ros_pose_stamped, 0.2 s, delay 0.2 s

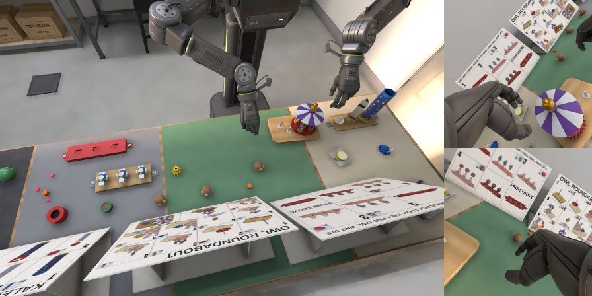R 569 -183 81, 3 19 -98, 99 -17 0, 18, tips 12 18 105, 12 60 106, 5 37 62, -8 34 55, -18 33 50. L 578 80 184, 0 2 -100, -95 30 1, 38, tips 13 -14 104, 20 -65 105, 5 -65 105, -9 -34 55, -18 -34 49. Base. Camera 977 -424 726, -48 14 -87, 24 97 3
right_pose: {position: {x: 0.5690, y: -0.1834, z: 0.0809}, orientation: {x: -0.761, y: -0.642, z: -0.073, w: 0.060}}
right_gripper: {position: 0.0179}
right_thumb: {thumb_x: 0.0124, thumb_y: 0.0180, thumb_z: 0.1047}
right_index: {index_x: 0.0124, index_y: 0.0605, index_z: 0.1056}
right_middle: {middle_x: 0.0055, middle_y: 0.0365, middle_z: 0.0623}
right_ring: {ring_x: -0.0084, ring_y: 0.0335, ring_z: 0.0554}
right_little: {little_x: -0.0180, little_y: 0.0328, little_z: 0.0499}
left_pose: {position: {x: 0.5781, y: 0.0800, z: 0.1840}, orientation: {x: -0.590, y: 0.807, z: 0.011, w: 0.005}}
left_gripper: {position: 0.0383}
left_thumb: {thumb_x: 0.0126, thumb_y: -0.0140, thumb_z: 0.1043}
left_index: {index_x: 0.0198, index_y: -0.0651, index_z: 0.1054}
left_middle: {middle_x: 0.0050, middle_y: -0.0648, middle_z: 0.1051}
left_ring: {ring_x: -0.0087, ring_y: -0.0341, ring_z: 0.0552}
left_little: {little_x: -0.0184, little_y: -0.0336, little_z: 0.0491}
base: {forward: 0.0000, left: 0.0000, turn_left: 0.000}

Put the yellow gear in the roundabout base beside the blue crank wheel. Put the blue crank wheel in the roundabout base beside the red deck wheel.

right_pose: {position: {x: 0.5582, y: -0.2740, z: 0.0848}, orientation: {x: -0.787, y: -0.609, z: -0.076, w: 0.058}}
right_gripper: {position: 0.0181}
right_thumb: {thumb_x: 0.0125, thumb_y: 0.0177, thumb_z: 0.1047}
right_index: {index_x: 0.0125, index_y: 0.0597, index_z: 0.1056}
right_middle: {middle_x: 0.0055, middle_y: 0.0366, middle_z: 0.0627}
right_ring: {ring_x: -0.0085, ring_y: 0.0336, ring_z: 0.0553}
right_little: {little_x: -0.0181, little_y: 0.0328, little_z: 0.0506}
left_pose: {position: {x: 0.5877, y: 0.1230, z: 0.1865}, orientation: {x: -0.698, y: 0.716, z: 0.024, w: 0.014}}
left_gripper: {position: 0.0386}
left_thumb: {thumb_x: 0.0124, thumb_y: -0.0142, thumb_z: 0.1043}
left_index: {index_x: 0.0197, index_y: -0.0654, index_z: 0.1045}
left_middle: {middle_x: 0.0053, middle_y: -0.0649, middle_z: 0.1049}
left_ring: {ring_x: -0.0088, ring_y: -0.0343, ring_z: 0.0545}
left_little: {little_x: -0.0184, little_y: -0.0336, little_z: 0.0487}
base: {forward: -0.0001, left: 0.0001, turn_left: 0.000}
